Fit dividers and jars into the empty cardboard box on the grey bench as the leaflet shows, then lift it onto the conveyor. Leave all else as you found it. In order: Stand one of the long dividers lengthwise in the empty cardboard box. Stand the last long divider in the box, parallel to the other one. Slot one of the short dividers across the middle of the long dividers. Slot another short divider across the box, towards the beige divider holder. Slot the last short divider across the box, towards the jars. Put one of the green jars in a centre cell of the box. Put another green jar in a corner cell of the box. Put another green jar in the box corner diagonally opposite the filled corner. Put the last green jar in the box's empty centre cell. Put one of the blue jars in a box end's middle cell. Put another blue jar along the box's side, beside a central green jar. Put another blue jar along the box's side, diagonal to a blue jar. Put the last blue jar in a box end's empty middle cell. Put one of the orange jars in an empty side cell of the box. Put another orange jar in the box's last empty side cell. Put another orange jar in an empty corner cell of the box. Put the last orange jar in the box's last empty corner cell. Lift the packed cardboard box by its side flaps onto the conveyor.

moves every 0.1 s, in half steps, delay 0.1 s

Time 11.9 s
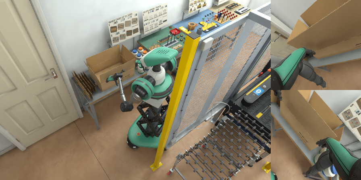C551 R517884645501600500419500559096t515488623i521606624m504606625r487607622l472604602e612867609 L440892597500600500581500442096t515512623i521394624m504394625r487393622l472396602e479872504

hold
R500492500 L500492500e510498504
R500478500e500482498 L500478500e524488511
R500462500e500466498 L500462500e534474515
R500458500e500456496 L500456500e536464515
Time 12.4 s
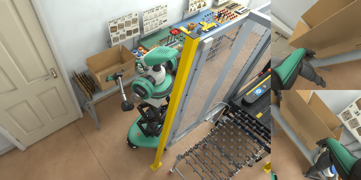C551 R517880645501600500419500559096t515488623i521606624m504606625r487607622l472604602e611864609 L440887597500600500581500442096t515512623i521394624m504394625r487393622l472396602e483869506

R500464500e500460496 L502464500e536468513
R500478500e500476496 L502480500e532482513
Le524498511
R500502500
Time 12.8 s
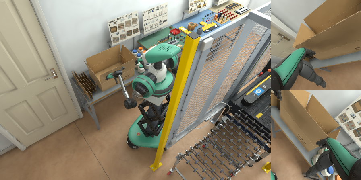C551 R517875645501600500419500559096t515488623i521606624m504606625r487607622l472604602e611858608 L440883597500600500581500442096t515512623i521394624m504394625r487393622l472396602e489865509

L498500500
hold
hold
hold
Li501500500r500508501l500501501
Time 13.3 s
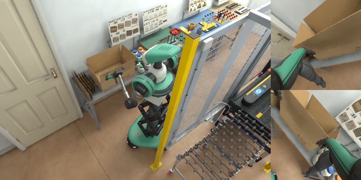C551 R517875645501600500419500559096t515488623i521606624m504606625r487607622l472604602e611858608 L440883597500600500581500442096t515512623i521394624m504394625r487393622l472396602e489865509

Li502500500m501500500r500538496l502520507
Lm502500500r502563471l505552498
Li502500500r502554450l507563471
Lr502527451l505542452
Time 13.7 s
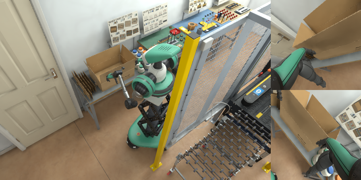C551 R517875645501600500419500559096t515488623i521606624m504606625r487607622l472604602e611858608 L440883597500600500581500442096t515512623i523395624m506394625r489455595l477448600e489865509

Lr501505473l502513461
Ll500500482
Lr501500498
Lr500500498l501500498
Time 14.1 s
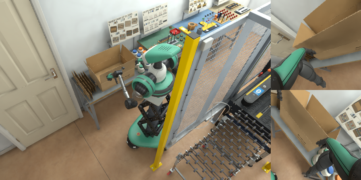C551 R517875645501600500419500559096t515488623i521606624m504606625r487607622l472604602e611858608 L440883597500600500581500442096t515512623i524395624m506394625r490460567l478462561e489865509

Ri501500500r500492501l500499501
Ri502500500m501500500r500462496l502480507
Rm502500500r502437471l505448498
Rm502500500r502446450l507437471
Ri501500500r502473451l505458452
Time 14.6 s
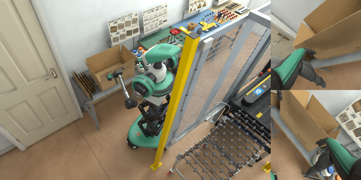C551 R517875645501600500419500559096t515488623i523605624m505606625r488553606l475566607e611858608 L440883597500600500581500442096t515512623i524395624m506394625r490460566l479461560e489865509

Rr501495473l502486464
Rl500500482
Rr500501497l500501496
R510500508502494504500t500505501i500491501m500494500l501501496 L496494488502508502500t500495501i500509501m500506500e485498478
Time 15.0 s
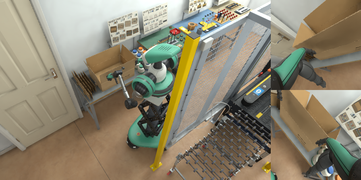C551 R517875645501600500419500559096t515488623i524605624m506606625r490540568l478538562e611858608 L440883597500600500581500442096t515512623i524395624m506394625r490460566l479461560e489865509

R525500523506486510500t500511501i500486501m500489500r500500499 L489486466502524502500t500489501i500514501m500511500e462492441
R551494535510478516500t500511501i500486500m500488500 L480476437504544504500t500489501i500514500m500512500e454486409
R575482544511472520500t500512500i500490500m500488500 L470466413508560504500t500488500i500511500m500512500
R595468546509472520500t500505500i500495500m500495500e579444444 L467460401510568504500t500488500i500512500m500512500
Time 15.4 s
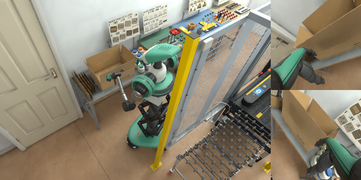C551 R524874651492600504413491548079t515499624i524590625m506595625r490540566l479539560e624851602 L437879588497600502567503426078t515501624i524410625m506405625r490460566l479461560e482863492

R603458543508478518500t500506500m500495500 L465456397510572504500t500487500i500513500m500512500
R605454539506482516500t500505500i500498500m500498500 L465456397510572502500t500487500i500512500m500512500
R603454535506486512500t500513500i500494500m500494499r500501498l500500498 L463456397510572502500t500489500i500512500m500512500e472448415
R603454535504486510500t500502500i500499500m500499500r500500499l500499500 L461456397512572500500t500490500i500512500m500512500e474452439
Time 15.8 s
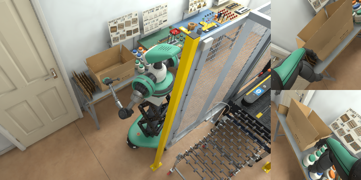C551 R544865659479597508408477533066t515506624i524586625m506589625r490540566l479539559e635842590 L430871567497599510522510403048t515486624i524425625m506420625r490460566l479461560e475853470

R607458535502488508500t500498500i500502500m500499500l500500501 L461456399512574498500t500491500i500512500m500512500e469456463
R607464537502488510500r500500501l500500501 L461456399510574496500t500490500i500506500m500512500e462458483
R603474539500486510500 L461456401510572496500t500490500i500505500m500505500
R587482538500488508500 L466462411508564494500t500491500m500505500
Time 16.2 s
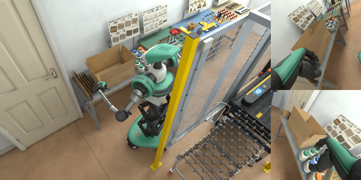C551 R566857666471595509408470524065t515507624i524587625m506587625r490540566l479539560e636840587 L422862547504598517472518406023t515475624i524437626m506435626r490460566l479461560e468844465

R565490532500490506500 L474470431506550494500t500496499i499505499m500503499
R541498521500492504500 L483480456504534496500t501485495i498510497m500511496r500499498l500499498e470468501
Lt500498500i500501500m500501500r500499500l500499500
R504500502 L498498494t501489497i500504499m500504499r500500498l500500499
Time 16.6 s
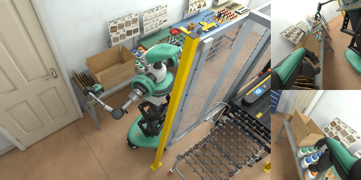C551 R578855671466594507408465517065t515507624i524587625m506587625r490540566l479539560e636840590 L418856534512597519445523420003t516463622i523445624m506443623r490460565l479461559e462838466

Lt499507502i501495501m500496502r500500501l500501501
Lt499505502
Li500495501l500500501 B501501499
Lt500502501i500498501 B505502497
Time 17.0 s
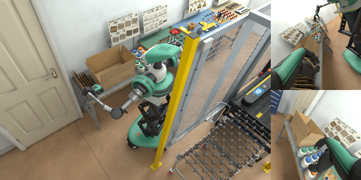C551 R578855671466594507408465517065t515507624i524587625m506587625r490540566l479539560e636840590 L418856534513597519444523420011t515467624i524440625m506440625r490460566l478461560e462838466

L498500500 B512504493
B518507489
B524509486
B529511483
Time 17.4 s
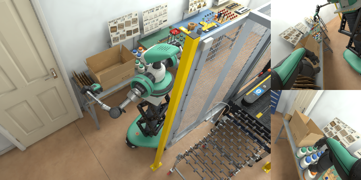C551 R576855672466594508408465519065t515507624i524587625m506587625r490540566l479539560e630840590 L412856539513597518442522421012t515467624i524439626m506440625r490460566l478461560e452838470

B534513479
B538514476
B543515475
B546517473
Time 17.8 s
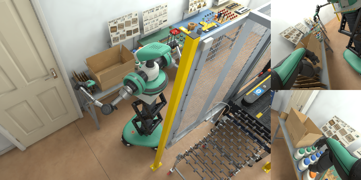C551 R569855674467594510410465525065t515507624i524587625m506587625r490540566l479539560e617840589 L397856551514597518438523425012t515467624i524439626m506440625r490460566l478461560e432838482

B548518471
B549518470
B550518470
R502500500 B550518470
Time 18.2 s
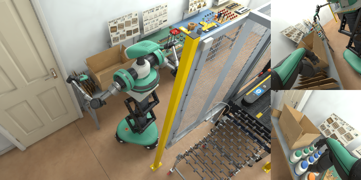C551 R559855678468594512412466533065t515507624i524587625m506587625r490540566l479539560e600840589 L378856570516597516432523431012t515467624i524439626m506440625r490460566l478461560e406838498

B548517471
B546517472
B544516474
B541515476
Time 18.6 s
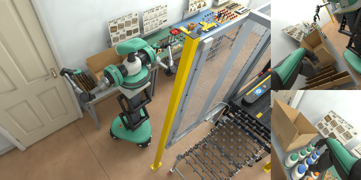C551 R550855683469594515415466540065t515507624i524587625m506587625r490540566l479539560e584840590 L360856590517597515426523436012t515467624i524439626m506440625r490460566l478461560e384838515

B536513479
B531512481
B526510484
B520508488
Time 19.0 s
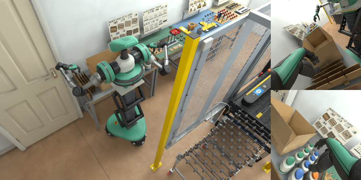C551 R543855687470594517417466545065t515507624i524587625m506587625r490540566l479539560e573840592 L349856606518597514422523441012t515467624i524439626m506440625r490460566l478461560e369838529

B513505492
B507503495
hold
hold
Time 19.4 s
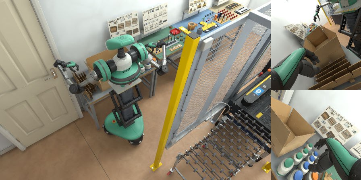C551 R541855688470594517418466547065t515507624i524587625m506587625r490540566l479539560e570840592 L345856611518597513421523443012t515467624i524439626m506440625r490460566l478461560e364838532

hold
hold
hold
L498522502
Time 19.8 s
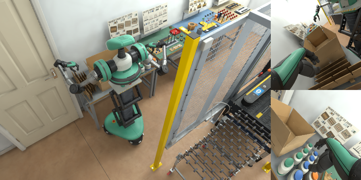C551 R542855688470594517418466547065t515507624i524587625m506587625r490540566l479539560e570840592 L345856611518597513421523443012t515467624i524439626m506440625r490460566l478461560e364838532

L500548502
L500578502
L500594502
L498608502
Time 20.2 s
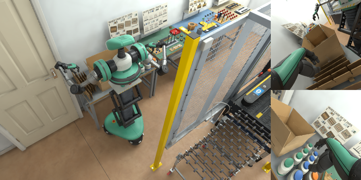C551 R542855688470594517418466547065t515507624i524587625m506587625r490540566l479539560e570840592 L345868612518597513421523443012t515467624i524439626m506440625r490460566l478461560e367842532

L498610504
L498608504
L498600504
L498580502
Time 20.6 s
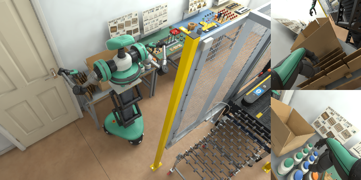C551 R542855688470594517418466547065t515507624i524587625m506587625r490540566l479539560e570840592 L345891612519597513421523443012t515467624i524439626m506440625r490460566l478461560e371847536

L500556502
L500526502
L500508500
hold
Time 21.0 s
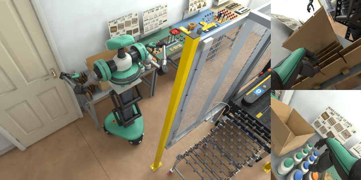C551 R542855688470594517418466547065t515507624i524587625m506587625r490540566l479539560e570840592 L344901613518597513421523443012t515467624i524439626m506440625r490460566l478461560e372848538

hold
hold
hold
L500516500
L500532498
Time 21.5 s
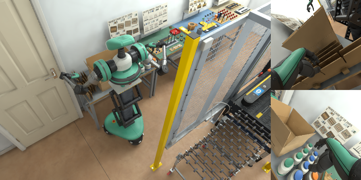C551 R542855688470594517418466547065t515507624i524587625m506587625r490540566l479539560e570840592 L344901612518597513421522443012t515467624i524439626m506440625r490460566l478461560e372848538

L500542498
L498540498
L498536500
L498530498
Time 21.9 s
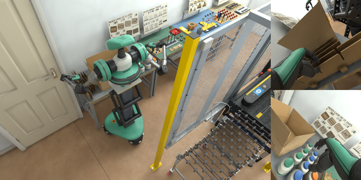C551 R542855688470594517418466547065t515507624i524587625m506587625r490540566l479539560e570840592 L344909612518597513421523443012t515467624i524439626m506440625r490460566l478461560e373850541

L498524498
L498518498
L498510500
L500504500
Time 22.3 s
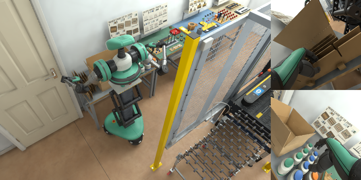C551 R542855688470594517418466547065t515507624i524587625m506587625r490540566l479539560e570840592 L344914612518597513421523443012t515467624i524439626m506440625r490460566l478461560e373850543

hold
Lt500497500i500503500m500502500
Lt500494500i500506500m500505500
hold
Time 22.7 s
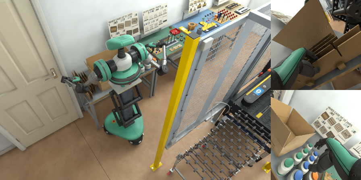C551 R542855688470594517418466547065t515507624i524587625m506587625r490540566l479539560e570840592 L344914612518597513421523443009t515465625i524441626m506440625r490460566l478461560e373850543

Lt500495500i500506500m500505500
Lt500495500i500506500m500505500
Lt500500499i500501500m500505500
Lt500494498i499504498m500502499
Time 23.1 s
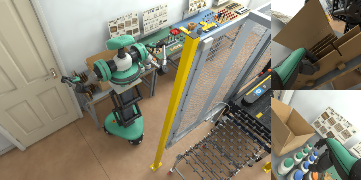C551 R542855688470594517418466547065t515507624i524587625m506587625r490540566l479539560e570840592 L344914612518597513421522443001t515462625i524446627m506446626r490460566l478461560e373850543

Lt501488496i498506497m500503497r500500497l501500497
Lt502482494i498507496m500505496
Lm500504497r500500497
Lt502484494r500500497l501499497
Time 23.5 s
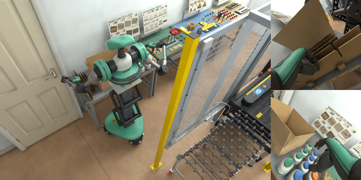C551 R542855688470594517418466547065t515507624i524587625m506587625r490540566l479539560e570840592 L344914612518597513421522443000t515460624i524446626m507446625r490460563l479461557e373850543

Li498508496m499506497
Lt502487495r500500497
Lr500500497l500500498
hold
L500494502496500504500r500499497l500500498
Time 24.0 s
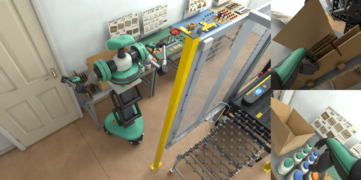C551 R542855688470594517418466547065t515507624i524587625m506587625r490540566l479539560e570840592 L344914612518597513421522443000t515459624i523446626m506445625r490460559l479460554e373850543

L504484502488500514500
L506472504483500522500
L510464504481500526500r500499499l500499499
L506448504485500520500
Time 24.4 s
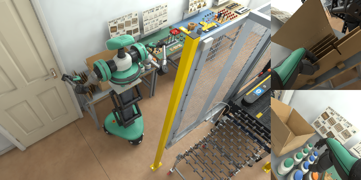C551 R542855688470594517418466547065t515507624i524587625m506587625r490540566l479539560e570840592 L344910612507600505419509441000t515460624i523446625m506446625r490459557l479460552e373849538

L500426500494500510500
L496402498i499508497r499499499l500499499
L494384496500502500500
L494374496500504498500
